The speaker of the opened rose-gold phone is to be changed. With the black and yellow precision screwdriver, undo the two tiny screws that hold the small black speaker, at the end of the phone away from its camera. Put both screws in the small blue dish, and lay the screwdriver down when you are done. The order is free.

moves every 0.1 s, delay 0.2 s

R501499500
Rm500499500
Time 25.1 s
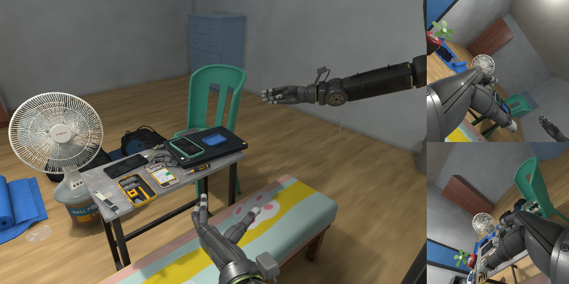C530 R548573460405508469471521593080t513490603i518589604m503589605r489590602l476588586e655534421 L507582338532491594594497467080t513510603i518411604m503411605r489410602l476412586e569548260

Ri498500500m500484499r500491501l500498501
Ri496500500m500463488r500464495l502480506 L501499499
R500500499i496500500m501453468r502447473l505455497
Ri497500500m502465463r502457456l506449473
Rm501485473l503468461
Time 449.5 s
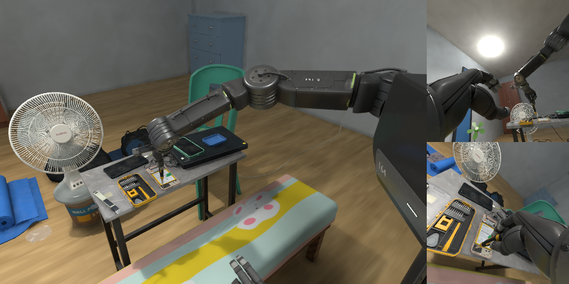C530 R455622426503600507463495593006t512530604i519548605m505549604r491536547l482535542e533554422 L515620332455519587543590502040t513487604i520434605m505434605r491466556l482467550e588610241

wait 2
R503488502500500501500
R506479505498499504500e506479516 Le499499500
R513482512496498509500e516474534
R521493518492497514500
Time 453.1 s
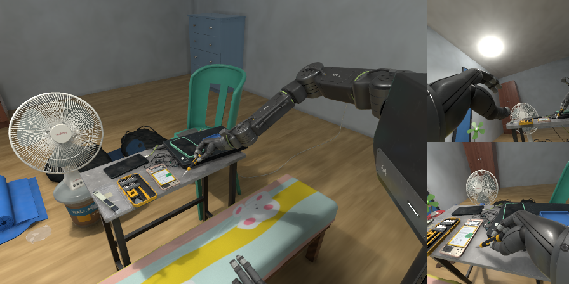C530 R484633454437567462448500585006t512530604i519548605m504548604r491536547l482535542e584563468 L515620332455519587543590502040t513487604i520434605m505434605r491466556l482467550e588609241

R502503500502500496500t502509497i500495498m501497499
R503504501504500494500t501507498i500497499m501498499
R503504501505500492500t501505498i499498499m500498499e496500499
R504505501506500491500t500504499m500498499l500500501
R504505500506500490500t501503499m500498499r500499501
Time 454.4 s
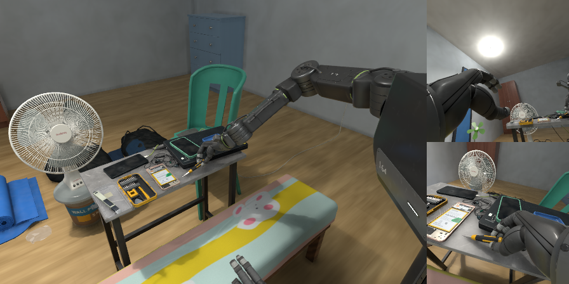C530 R487639456457586474448500586009t513528604i520549605m505551605r491535550l482534545e579561467 L515620332455519587543590502040t513487604i520434605m505434605r491466556l482467550e588609241

R501507499506500490500
R501506499505500492500
R501505499505500493500
R501504499504500494500
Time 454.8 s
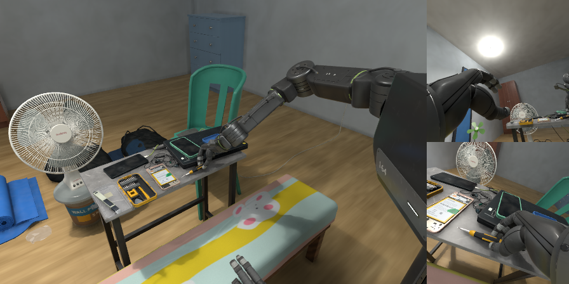C530 R488642456469593481448500585010t513527604i520549605m505551605r491535551l482534546e574561465 L515620332455519587543590502040t513487604i520434605m505434605r491466556l482467550e588609241

R501503499503500495500
R500502499502500497500
R500501500501500498500
hold
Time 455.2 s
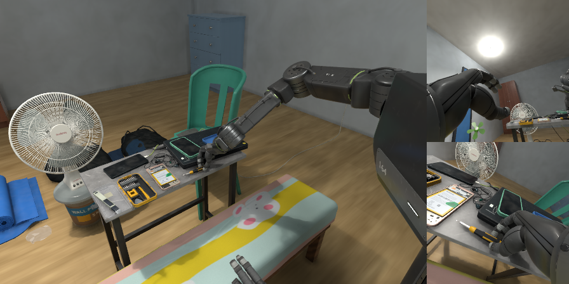C530 R489644456476596486448500586010t513527604i520549605m505551605r491534551l482534546e571561464 L515620332455519587543590502040t513487604i520434605m505434605r491466556l482467550e588609241

hold
hold
Rt500503499i499500500
Rt500501500i499500500m500499500
Rt500499500i500501500m500501500
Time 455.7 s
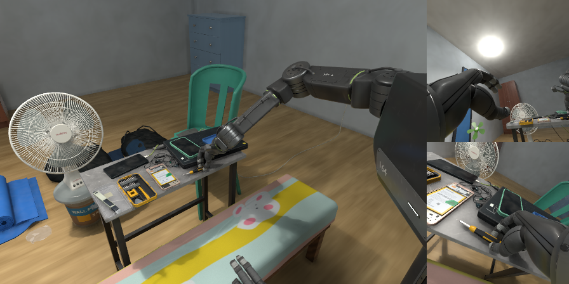C530 R489644456478597487448500586010t513527604i520549605m505551605r491534551l482534546e571561463 L515620332455519587543590502040t513487604i520434605m505434605r491466556l482467550e588609241

Rt500499500i501501500m500502500
Rt500498500i501502500m500503500
Rt500498500i500503500m500504500
Rt500496500i500506500m500507500r500500501l500500501
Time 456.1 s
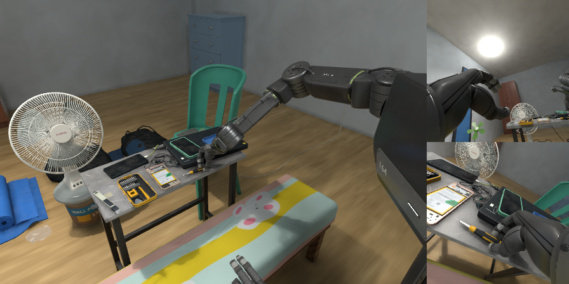C530 R489644456478597487448500586013t513525605i520550605m505551605r491534551l482534546e571561463 L515620332455519587543590502040t513487604i520434605m505434605r491466556l482467550e588609241

Rm500508501r500500502l500499502
Ri500504501m500510502
Rm500510502r500500502l501499502
Rm500511502r500500502
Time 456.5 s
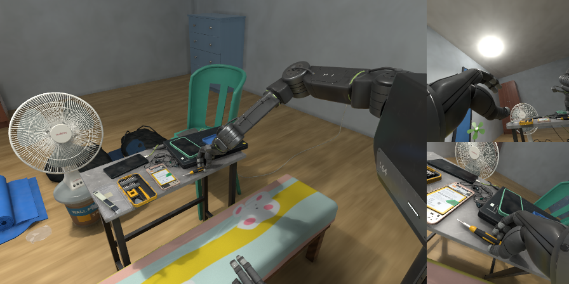C530 R489645455478597487448500585020t513522605i520556605m505552604r491534553l482533547e570561463 L515620332455519587543590502040t513487604i520434605m505434605r491466556l482467550e588609241

Rm500511502l500500501
R500499502m500511502l500500501
R500498502m500512502r500500501
R500495502i500501500
R500488503m501512502
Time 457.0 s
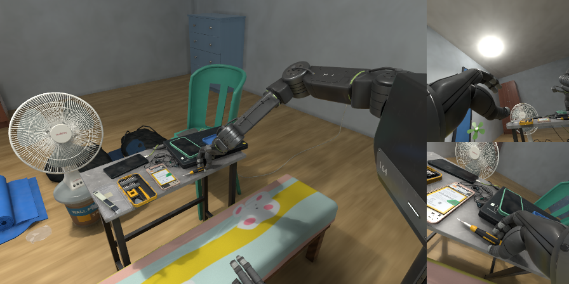C530 R489644455478597487448500585022t513521605i520557606m505555604r492534555l482533549e570562463 L515620332455519587543590502040t513487604i520434605m505434605r491466556l482467550e588609241

R500481502
R500471502
R500465501e509483506
R501472500m500495500
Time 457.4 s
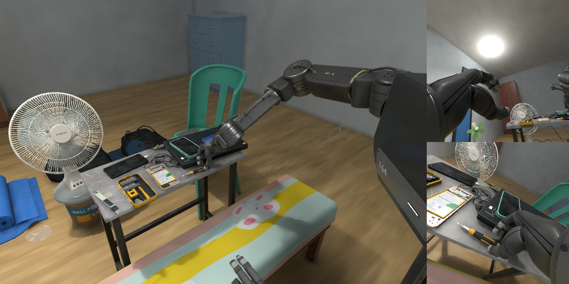C530 R489641455478597487448500586026t513521605i520558606m506561606r492534555l482533550e572560464 L515620332455519587543590502040t513487604i520434605m505434605r491466556l482467550e588609241

R501483499m499492499
Rm499492499
hold
hold
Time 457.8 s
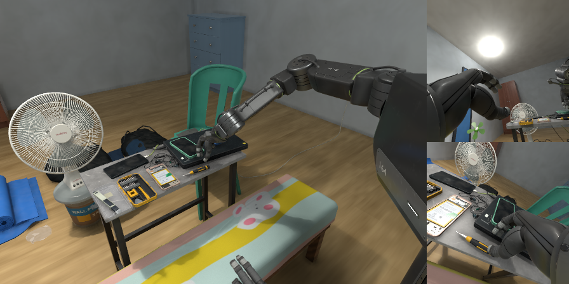C530 R489632456478597486448500586026t512521605i520558606m505561606r492534555l482533550e574556466 L515620332455519587543590502040t513487604i520434605m505434605r491466556l482467550e588609241

hold
Rt500497501i499504501m500496498
Rt500487502i498515502m499486488
Rt500477500i497524500m499480474
Rt500474498i494525497m500484465
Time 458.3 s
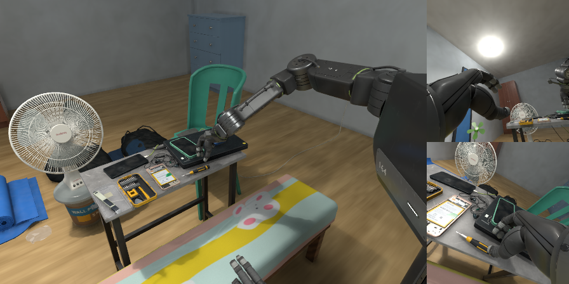C530 R489632456478597486448500585026t512519605i520561606m505556604r492534555l482533550e574556466 L515620332455519587543590502040t513487604i520434605m505434605r491466556l482467550e588609241

Rt500480497m501493471
Ri496507498m501498486
Ri498502499m501499495
Rm500500497
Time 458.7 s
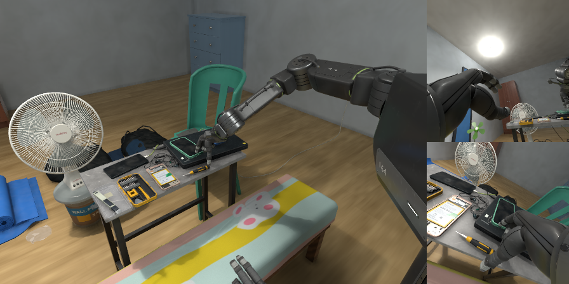C530 R489632456478597486448500585056t512493604i515587605m504536569r492534555l482533550e574556466 L515620332455519587543590502040t513487604i520434605m505434605r491466556l482467550e588609241

R500499499501499500500t500507501i499498500
R494500494502495499500t501510499i500493501
R487500488503490498500t500513494i500488495
R479501482504484498500t500513488i500485488
R474501478505480497500t500510488i500488487
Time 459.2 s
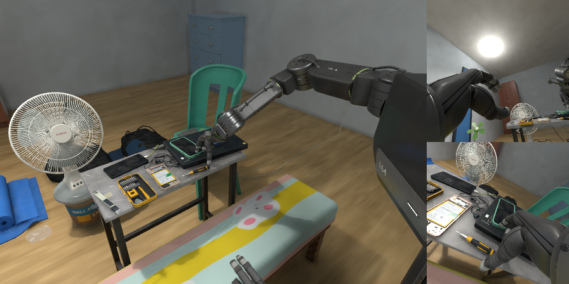C530 R488632455478597487447500585052t513496604i512585604m505536562r492534555l482533550e574556465 L515620332455519587543590502040t513487604i520434605m505434605r491466556l482467550e588609241

R472501476505478497500t501511492i501490492
R471501475505478497500t501511497i501490498
R470501475506477497500t501509499i502490500
R470501474506477497500t501510500i502488500
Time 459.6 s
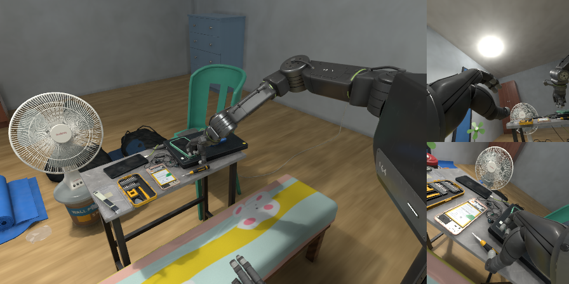C530 R480633449485598488430498572029t513511592i513568592m505536562r492534555l482533550e567556462 L515620332455519587543590502040t513487604i520434605m505434605r491466556l482467550e588609241

R470501474506477497500i501494500e472496479
R471501474506478497500i500495500
R471500475506478497500t500504500i500496500
R471501475506477497500t499496499i500497499
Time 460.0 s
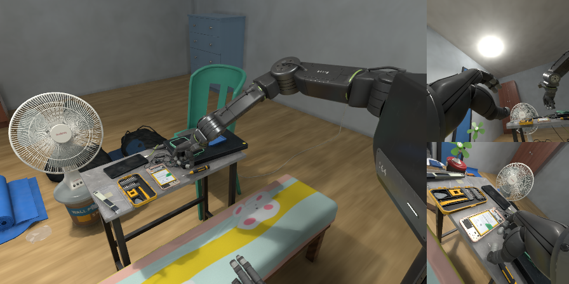C530 R472634441491599491416497554012t514521591i515556592m505536562r492534555l482533550e558556456 L515620332455519587543590502040t513487604i520434605m505434605r491466556l482467550e588609241

R471501475505478497500t500497499i501496499m500500498r500500498l500501499
R473503476505479497500t500501500i500499500m500500501r500499500l501500500
R480510482504484498500m500500501l500500501
R488516489t500504500r500500501
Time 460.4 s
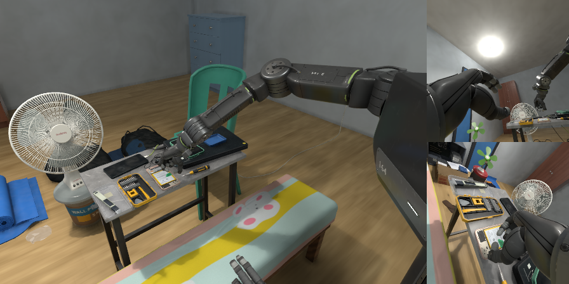C530 R461635432498600497404499526009t514522590i515551591m505536561r492534555l482533550e548556447 L515620332455519587543590502040t513487604i520434605m505434605r491466556l482467550e588609241

R495515495501496500500t500500499i500499499
Rt500501499i500498499m500500498r500501499l500500499
Rt500499500i500499500m500501500r500500501l501500500
Rt500501500i500498500m500500499r500500499l501500499
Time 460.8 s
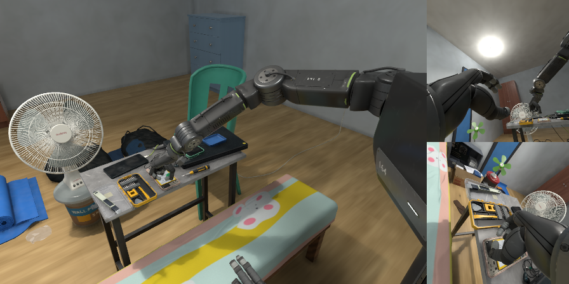C530 R455639427500600500401500513005t514526591i515551592m505536562r492534555l482533550e543560440 L515620332455519587543590502040t513487604i520434605m505434605r491466556l482467550e588609241

Rt500501500m500500499r500500498l500500498
Rt500502500i500501500m500500501r500500501l500500501
Rr500500501l500500501
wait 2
R502500500
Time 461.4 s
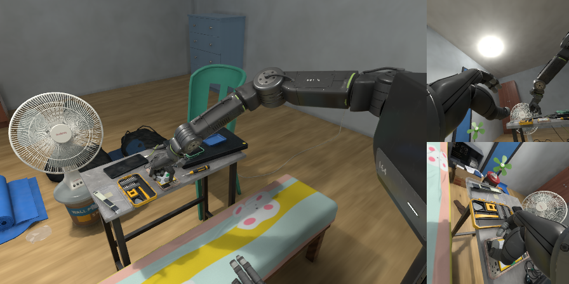C530 R455640427500600500401500512003t514527590i515551592m505536562r492534555l482533550e543560440 L515620332455519587543590502040t513487604i520434605m505434605r491466556l482467550e588609241

hold
hold
R501499500
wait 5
R501505500
R502512501
R502516501
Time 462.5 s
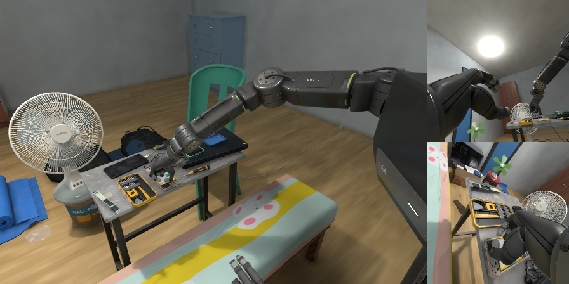C530 R455640427500600500401500512003t514527590i515551592m505536562r492534555l482533550e543560440 L515620332455519587543590502040t513487604i520434605m505434605r491466556l482467550e588609241

R502515500
R501509500
hold
R501501500
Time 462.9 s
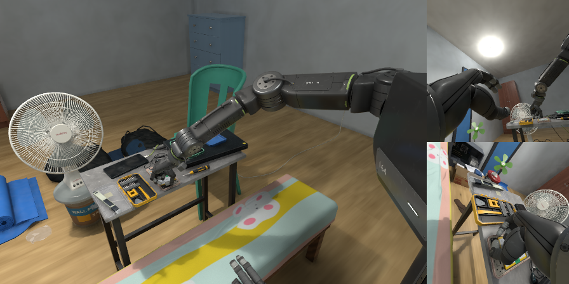C530 R456645428500600500401500512003t514527590i515551592m505536562r492534555l482533550e543563439 L515620332455519587543590502040t513487604i520434605m505434605r491466556l482467550e588609241

hold
hold
hold
hold
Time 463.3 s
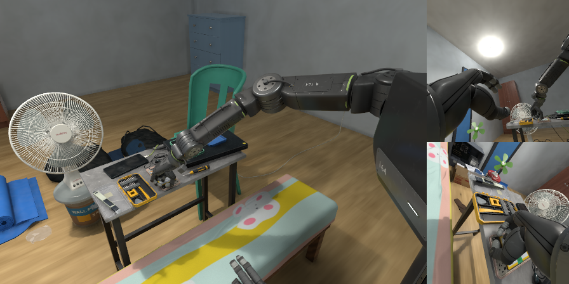C530 R456646428500600500401500512003t514527590i515551592m505536562r492534555l482533550e543564438 L515620332455519587543590502040t513487604i520434605m505434605r491466556l482467550e588609241

R501501499
R501502500
R501503500
R501502500
R501502499
R501502499
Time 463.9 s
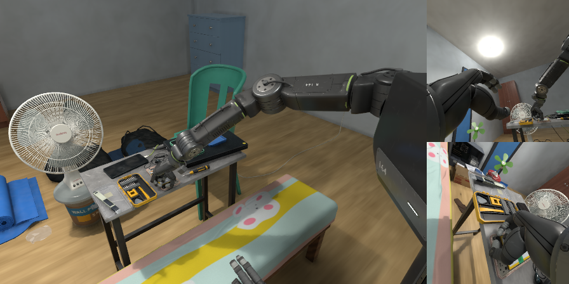C530 R456647428500600500401500512003t514527590i515551592m505536562r492534555l482533550e542565438 L515620332455519587543590502040t513487604i520434605m505434605r491466556l482467550e588609241

Re497500497
R501499500
hold
Ri499501501
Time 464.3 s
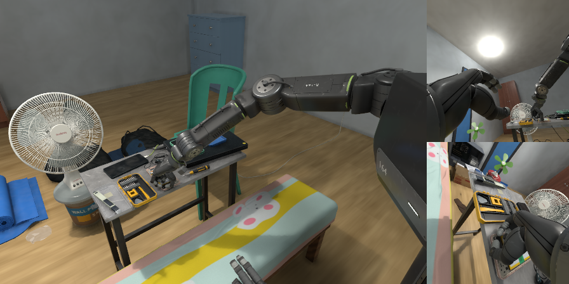C530 R455647428500600500401500512003t514528590i515550591m505536562r492534555l482533550e542565437 L515620332455519587543590502040t513487604i520434605m505434605r491466556l482467550e588609241

hold
Ri499501501
hold
Rt500504500i500497501
Rt500505500i500495500
hold
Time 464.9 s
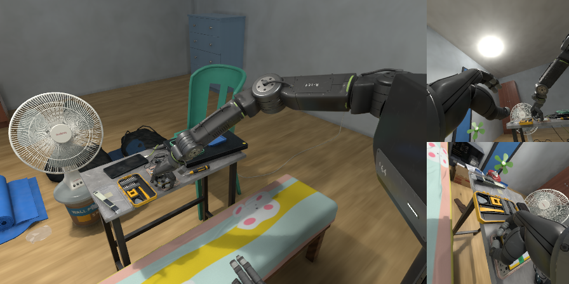C530 R455647428500600500401500512003t514528590i515551591m505536562r492534555l482533550e542564438 L515620332455519587543590502040t513487604i520434605m505434605r491466556l482467550e588610241

Rt500503500i500495500
Rt500503500i500496500
Rt500503500i500496500
Rt500504500
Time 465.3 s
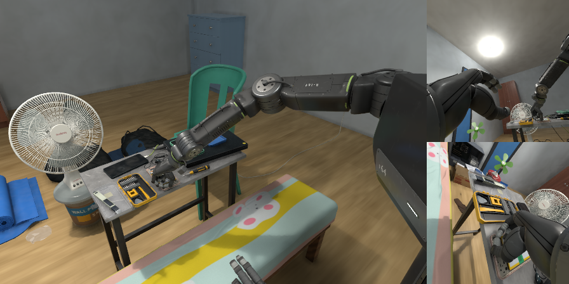C530 R455647428500600500401500512000t514533590i516545592m505536562r492534555l482533550e542564438 L515620332455519587543590502040t513487604i520434605m505434605r491466556l482467550e588610241

R501501500t500501499i500498499
Rt501504497i501495497m500500498r500500498l500500498
Rm500500497l501500498
R502500499i501496498r500500497l501500498
Rm500500497l501500498
Rr500500498l500500498
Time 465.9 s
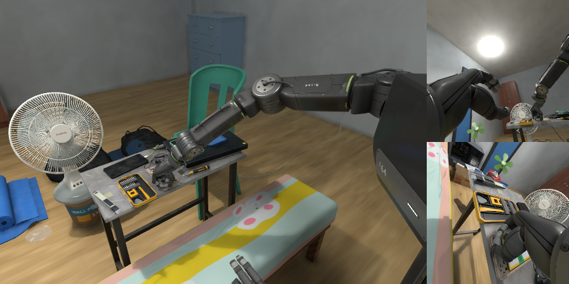C530 R455647428500600500401500512000t514534590i516543591m505536560r492534554l482533549e542565437 L515620332455519587543590502040t513487604i520434605m505434605r491466556l482467550e588610241

Rm500500497r500500498l500500498
Rr500500498l500500498
Rm500500498r500500498
Rm500501498r500501498l500501499
R501498500l500501499
R501496500
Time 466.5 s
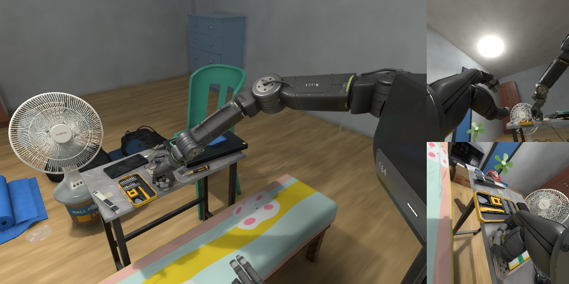C530 R456647428500600500401500512000t514534590i517543591m505537556r492534550l482533545e542564438 L515620332455519587543590502040t513487604i520434605m505434605r491466556l482467550e588610241

R501494500r500501499l500501499
R500491500
R501492500
hold
R501497499t500503499
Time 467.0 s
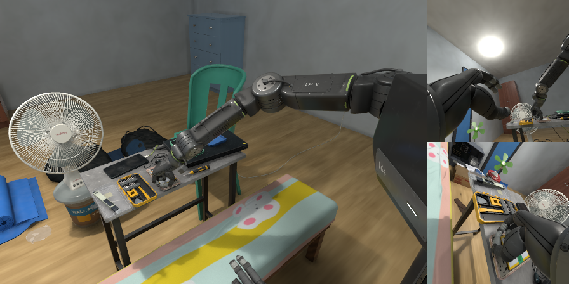C530 R456646428500600500401500512000t514534590i517543591m505537554r492535548l482534544e542564438 L515620332455519587543590502040t513487604i520434605m505434605r491466556l482467550e588610241

Rm500500501r500500501l500500501
Rt500504498
Rt501504498
Rm500500499r499500499
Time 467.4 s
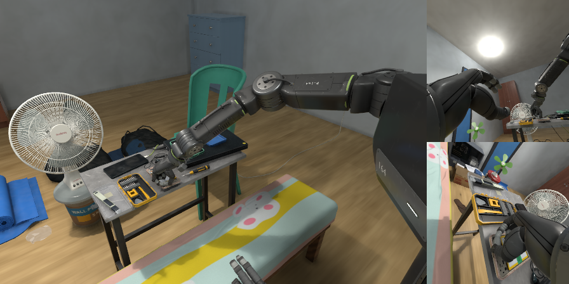C530 R456645428500600500401500512000t514534590i517543591m505537555r492535548l482535544e542563439 L515620332455519587543590502040t513487604i520434605m505434605r491466556l482467550e588610241

Rl500500499
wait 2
R500500501
R499501502
R499502504
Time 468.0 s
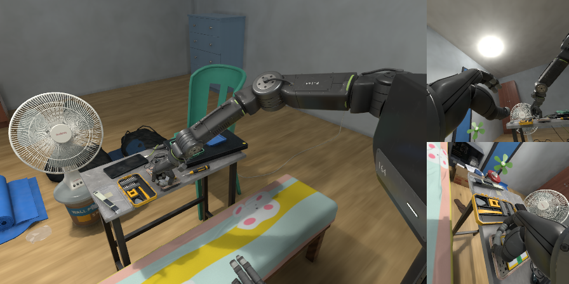C530 R456644428500600500401500512000t514534590i517543591m505537554r491535548l481535544e542563439 L515620332455519587543590502040t513487604i520434605m505434605r491466556l482467550e588610241

R498502504
R498502504
R499502503
R500502502
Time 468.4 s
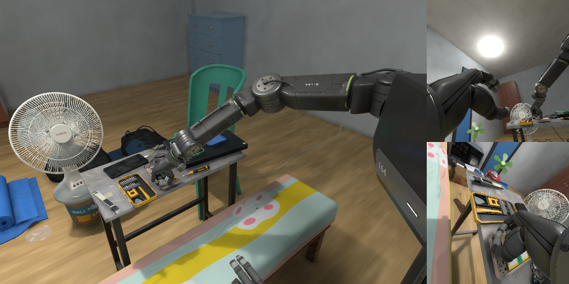C530 R455645429500600500401500512000t514534590i517543591m505537554r491535548l481535544e542564438 L515620332455519587543590502040t513487604i520434605m505434605r491466556l482467550e588610241

R501502501
hold
R501500500
hold
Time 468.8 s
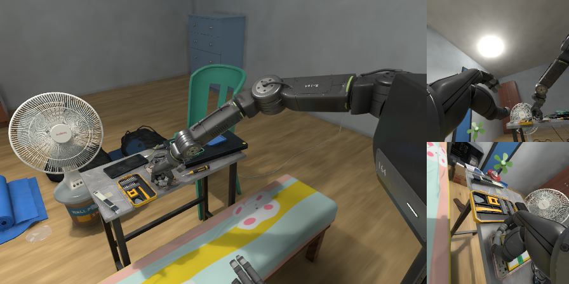C530 R454647429500600500401500512000t514534590i517543591m505537554r491535548l481535544e542565437 L515620332455519587543590502040t513487604i520434605m505434605r491466556l482467550e588610241

hold
Rt501502499i500499499m500499504r501499502l500500501
R501499500t500499500i499501500m500499506r501498503l501498503
Rt500494500i499507500m500499506r500499505l501498505
Ri499508500m500500502
Rm500500502r500501503
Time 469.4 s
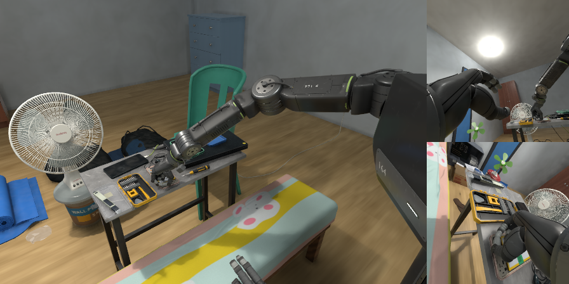C530 R454647429500600500401500512000t514534590i516543591m505537556r492534549l481534544e542565437 L515620332455519587543590502040t513487604i520434605m505434605r491466556l482467550e588610241

Rm500500502r500500502l500500501
Rr500500502l500500501
hold
hold
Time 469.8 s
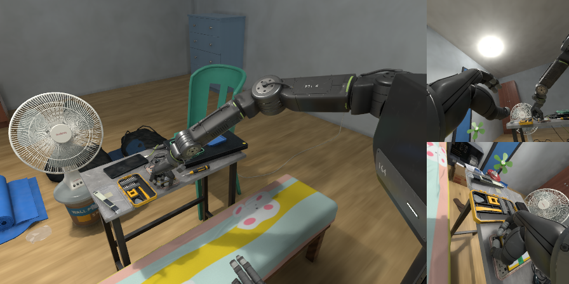C530 R454647429500600500401500512003t514528590i515551591m505536562r492534555l482533549e542565437 L515620332455519587543590502040t513487604i520434605m505434605r491466556l482467550e588610241

hold
R501497500
R501493500
R501487500
R501479499
R502479499
R501485499
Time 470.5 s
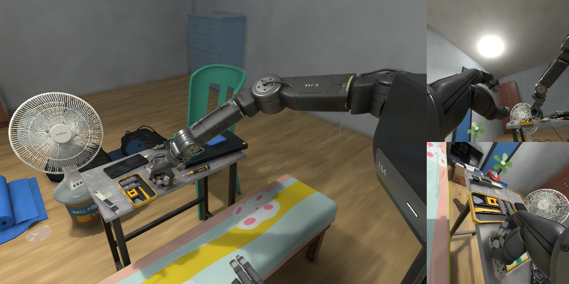C530 R454645430500600500401500512003t514528590i515551591m505536562r492534555l482533550e542564438 L515620332455519587543590502040t513487604i520434605m505434605r491466556l482467550e588610241

hold
hold
hold
hold
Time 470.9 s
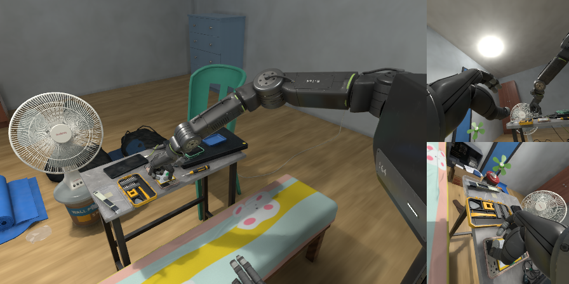C530 R454640429500600500401500512003t514528590i515551591m505536562r492534555l482533550e543561440 L515620332455519587543590502040t513487604i520434605m505434605r491466556l482467550e588610241

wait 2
R502505499500499500500
R502512498e496506493
R502516497
R502515498
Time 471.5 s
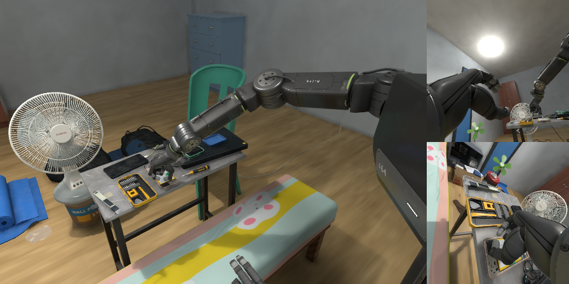C530 R454641429500600500401500512003t514528590i515551591m505536562r492534555l482533550e543561440 L515620332455519587543590502040t513487604i520434605m505434605r491466556l482467550e588610241

R502510499
hold
hold
hold
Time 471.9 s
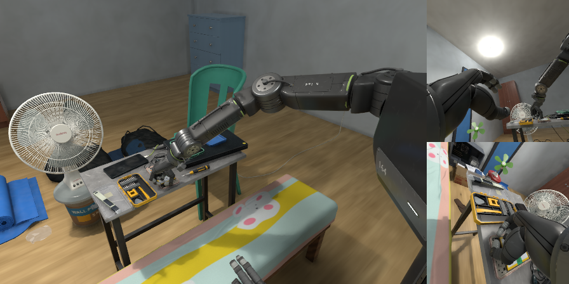C530 R455645429500600500401500511003t514528590i515551591m505536562r492534555l482533550e542564438 L515620332455519587543590502040t513487604i520434605m505434605r491466556l482467550e588609241

hold
R501500499
R501501499
R501502499
R501503500
hold
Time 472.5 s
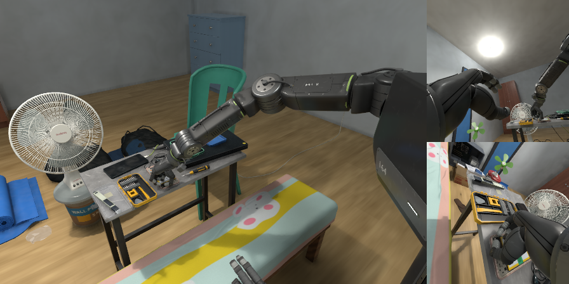C530 R455646429500600500401500511003t514528590i515551591m505536562r492534555l482533550e542564437 L515620332455519587543590502040t513487604i520434605m505434605r491466556l482467550e588609241

R501502500
R501502500501500500500
hold
R501499500500500500500
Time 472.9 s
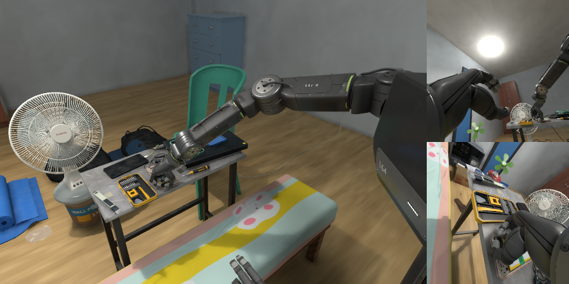C530 R455647429500600500401500511003t514528590i515551591m505536562r492534555l482533550e542565437 L515620332455519587543590502040t513487604i520434605m505434605r491466556l482467550e588609241

Rt501500500
Ri500500501
Ri499500501
hold
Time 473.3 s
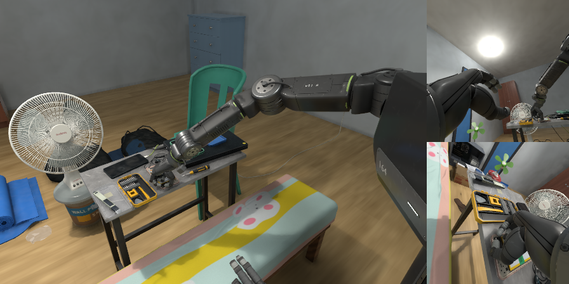C530 R455647429500600500401500511003t514528590i515551591m505536562r492534555l482533550e542565437 L515620332455519587543590502040t513487604i520434605m505434605r491466556l482467550e588609241

Ri499500501
Rt500503500i500497501
Rt500504500i501495500
Rt500504500i501495500
Rt500503500i501495500
Rt499503500i500496500
Rt500503500
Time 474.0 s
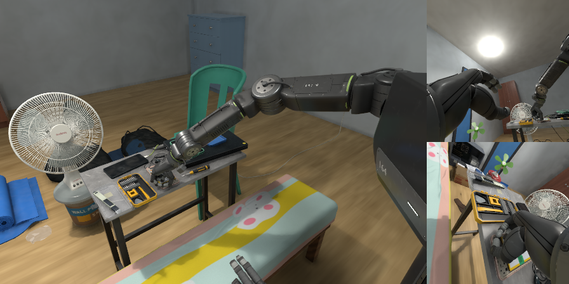C530 R455647429500600500401500511000t515531590i516546591m505536562r492534555l482533550e542565437 L515620332455519587543590502040t513487604i520434605m505434605r491466556l482467550e588609241

R501501500t500504500i499500500
Rt500500499i500499499
R501500500t501502498i501497498m500500499r500500499l500500499
Rt501503498i501495498m500500497r500500497l501500498
R501500499
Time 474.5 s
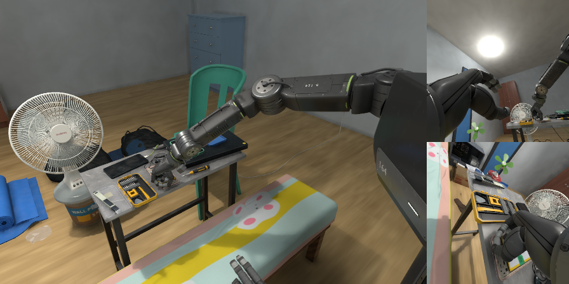C530 R455647429500600500401500511000t515534590i516544591m505536562r492534555l482533550e542565437 L515620332455519587543590502040t513487604i520434605m505434605r491466556l482467550e588609241

Rm500500497l501500498
Rt500504498m500500497r500500498l500500498
Rr500500498
Rm500500497r500500498l500500498
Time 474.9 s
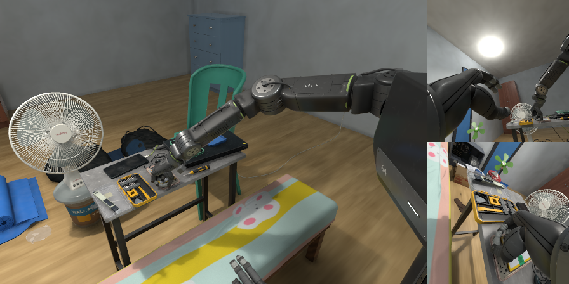C530 R454647429500600500401500511000t515533590i516543591m505536559r492534553l483533547e542565437 L515620332455519587543590502040t513487604i520434605m505434605r491466556l482467550e588609241

hold
Rr500501498l500501499
Rm500501499
R501499500
hold
Rr500501499l500501499
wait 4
